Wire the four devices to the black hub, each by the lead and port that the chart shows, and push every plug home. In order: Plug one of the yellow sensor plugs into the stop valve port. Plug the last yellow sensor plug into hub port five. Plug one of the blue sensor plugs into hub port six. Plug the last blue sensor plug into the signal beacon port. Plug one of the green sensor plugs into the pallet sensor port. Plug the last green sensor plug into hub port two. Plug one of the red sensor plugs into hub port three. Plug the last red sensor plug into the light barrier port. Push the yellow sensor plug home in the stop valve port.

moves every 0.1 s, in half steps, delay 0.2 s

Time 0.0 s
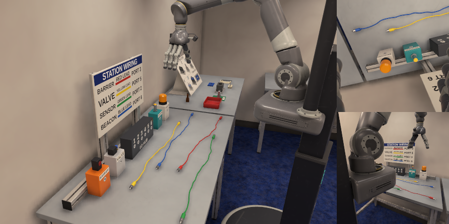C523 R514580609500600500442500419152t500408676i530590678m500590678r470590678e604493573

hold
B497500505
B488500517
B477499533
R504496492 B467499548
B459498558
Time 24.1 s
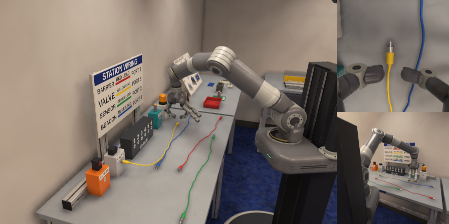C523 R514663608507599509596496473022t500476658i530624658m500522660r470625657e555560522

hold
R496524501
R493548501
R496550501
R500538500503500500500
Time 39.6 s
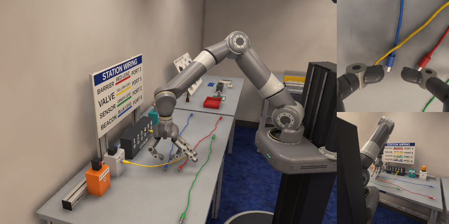C523 R499664499503599490600496496023t500476658i530624657m500522660r470625657e573547546

R493534470
R495534478
R497532490
R499528498
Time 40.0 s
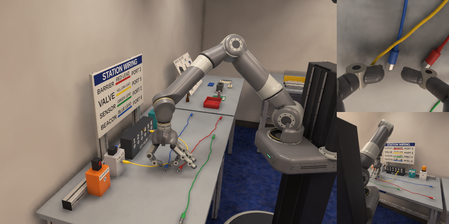C523 R498671493504599490600496495023t500476658i530624657m500522660r470625657e567551543

R503520510
R506510516
R509508524
R508508525
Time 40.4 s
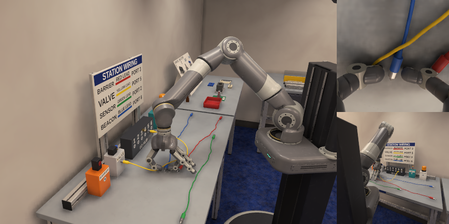C523 R498675494503599490600497495022t500476658i530624657m500522660r470625657e566552544

R506508523
R505508519t500504500m500496500
R506508513m500495500
Rt500500501
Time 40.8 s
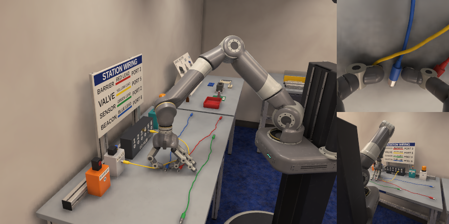C523 R498675497502599490600498496023t500476657i530624657m500522660r470625657e567552546

Rm500495500
Rm500495500
Rm500495500
Rm500495500
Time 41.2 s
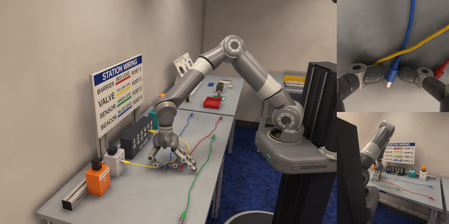C523 R499675498502599490600498496016t500476657i530624657m500515660r470625657e568551546

Rm500495500
Rm500495500
Rt500507498i500498502m500492495r500498502
Rt500514495i500493506m500483489r500495505
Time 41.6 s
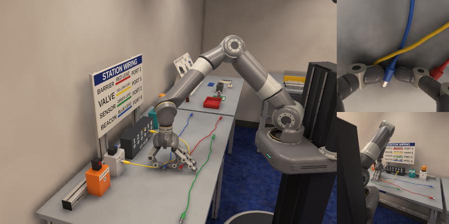C523 R499675498502599490600498496012t500476657i530624657m500511660r470625657e568551546

Rt500519491m500477483r500491508
Ri500492506m500479486r500491507
Rt500517492i500492506r500492506
R504506502499502498500i500492506m500478486r500492506
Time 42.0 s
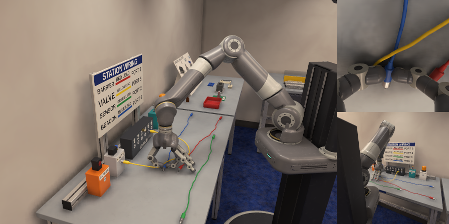C523 R499675498502599490600497495005t500479657i530619661m500508658r470617663e568552546

Ri500492506r500492505
Rt500517492m500477485r500492505
R503508503
R501506502i500492506r500492505
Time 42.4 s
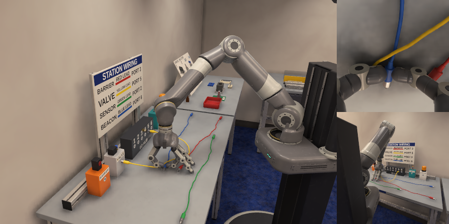C523 R499675499503599489600496495005t500479657i530617663m500508659r470610669e568552546

R501498502
R501488502
R498472501t500517491i500492505m500475484
R500458500i500492505m500475483
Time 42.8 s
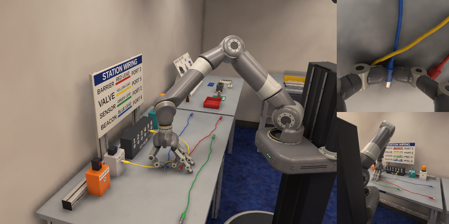C523 R499674499504599489600495495005t500480658i530613666m500509660r470605672e568552546

R500454500i500493504
R500462500t500517490i500493504r500499500
R500480500
Ri500495502r500499500
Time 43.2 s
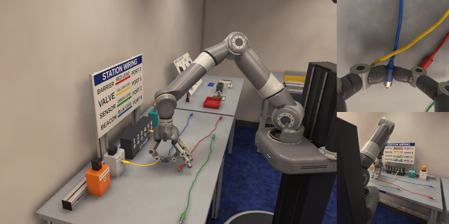C523 R499665499503599489600497495004t500481658i530603673m500509660r470601674e573547546

R499500498r500497501
Ri500497501r500496502
Ri500496502r500496502
hold
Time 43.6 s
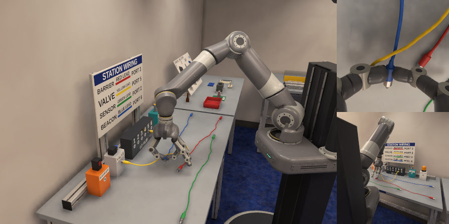C523 R499664499503599489600496494004t500481658i530598675m500509660r470599675e573547546

R506498498
R526496484500502500500
R550494469500504500500
R577490451500506500500
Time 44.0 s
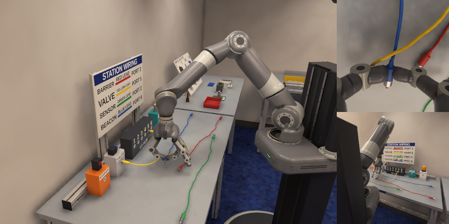C523 R501664497503599489600496494004t500481658i530595677m500509660r470596676e574546545

R595488442500508500500e550456476
R604486437502508499500
R602486438500508497500
R600486445499514496500
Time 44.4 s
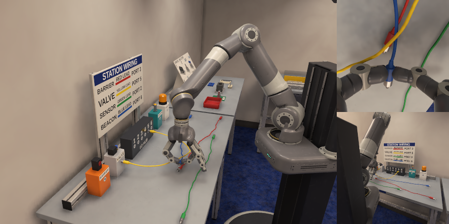C523 R521661485502599490599497488004t500481658i530594677m500509660r470596676e585536539

R587482467498522494500
R531478524493536485500
R473478583489548478500
R444486614484556474500
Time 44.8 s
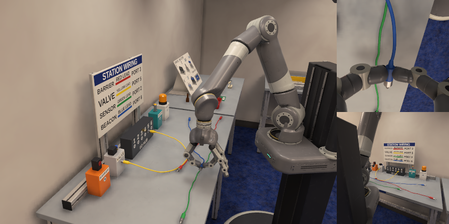C523 R537657479504599488595492470004t500481658i530595677m500509660r470596676e597529534

R444492620481558477500
R447496617479558478500
R447498617479558481500
R448498619477558485500
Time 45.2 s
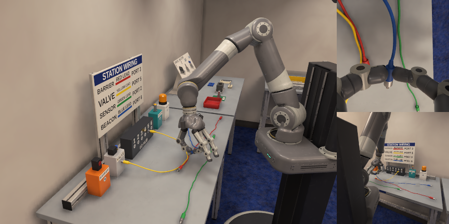C523 R526654504512595470571470436004t500481658i530594677m500509660r470596676e595534550

R451498619477560488500
R451498619475560489500
R450498618474558493500
R450496615475556498500
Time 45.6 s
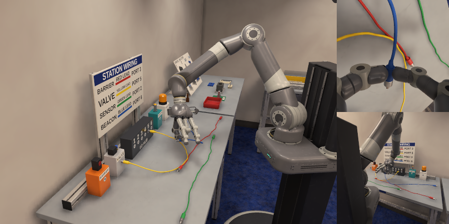C523 R514654530503586449532451419004t500481658i530594677m500509660r470596676e595542566

R451496614476556499500
R451504604477552501500
R450512586480544504500
R451524559488528505500
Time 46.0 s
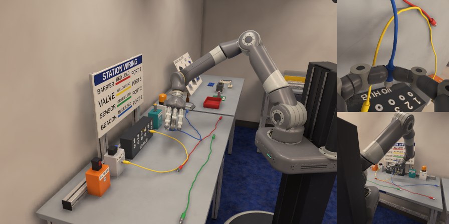C523 R504653552483576438501437423004t500481658i530594677m500509660r470596676e598549577

R453534534495512504500
R459528513500504503500
R470516507501502502500
R484504503
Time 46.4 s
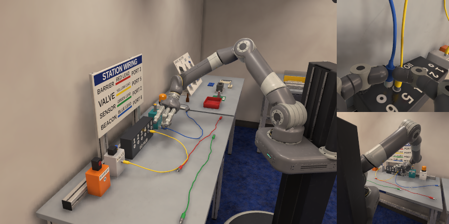C523 R492659564471570435488430429004t500481658i530594677m500509660r470596676e594561586

hold
hold
hold
R499500498
